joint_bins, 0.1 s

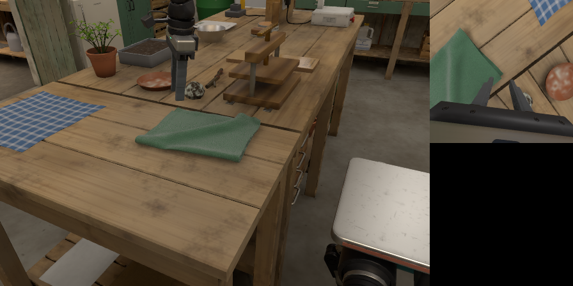R joints 0 72 9 40 -10 61 -38, 748 41 917, 14 1 -99, 70 -71 9, 46. Torso joints 274. Camera 265 761 1280, 39 -76 -53, -90 -44 -2

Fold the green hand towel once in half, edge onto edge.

128 130 128 128 128 126 128 92 128
